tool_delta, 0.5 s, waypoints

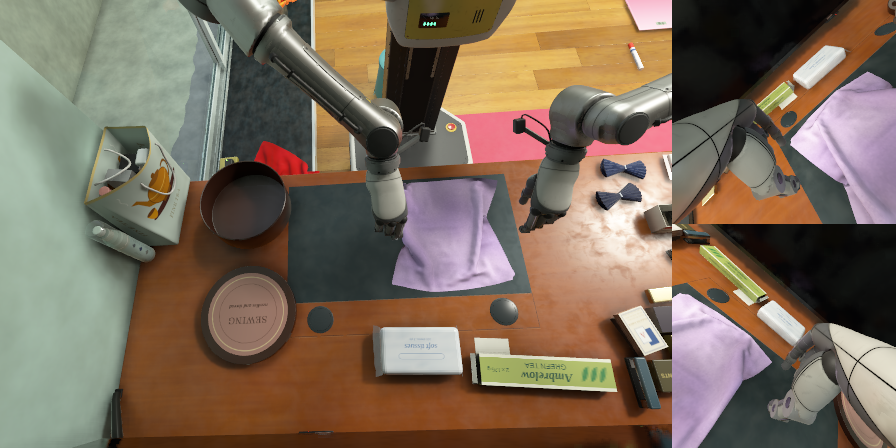R 71 725 284, 0 100 -1, 12 -1 -99, 31, tips 13 18 134, 17 84 135, 7 47 81, -11 44 71. L 356 727 294, 0 100 0, 14 0 99, 31, tips 13 -18 134, 16 -83 135, 7 -47 80, -11 -43 71. Camera 856, -6 93 36, 100 7 0

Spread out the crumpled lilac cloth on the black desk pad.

R519562565500500523501t500500500m500500500r500500500 L501438565500500474501t500500500i500500500m500500500r500500499
